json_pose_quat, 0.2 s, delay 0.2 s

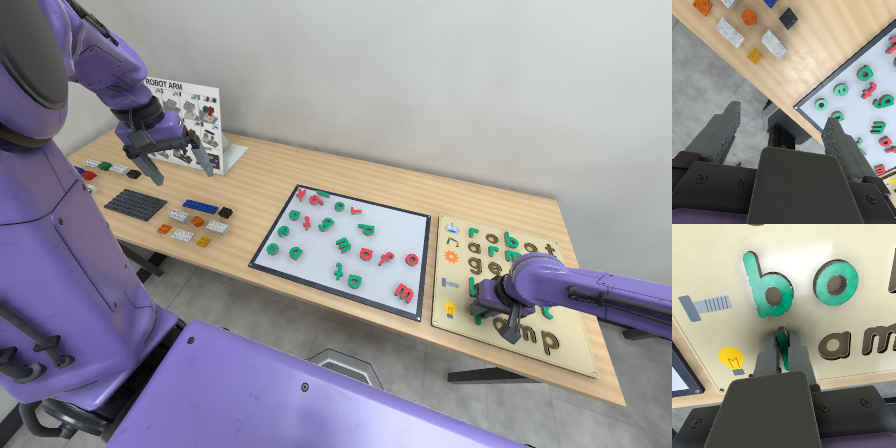R 379 -274 17, 0 0 -100, 0 -100 0, 15. L 380 460 269, 0 0 -100, 56 -83 0, 94. Base. Camera 120 22 603, 56 18 -81, 31 -95 0
{"right": {"position": [0.379, -0.274, 0.017], "rotation": [0.001, -1.000, -0.001, 0.000], "gripper": 0.015}, "left": {"position": [0.380, 0.460, 0.269], "rotation": [0.002, -0.956, -0.294, -0.001], "gripper": 0.094}, "base": [0.000, 0.000, 0.000]}

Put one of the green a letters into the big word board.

{"right": {"position": [0.379, -0.273, 0.034], "rotation": [0.001, -1.000, -0.006, -0.001]}}
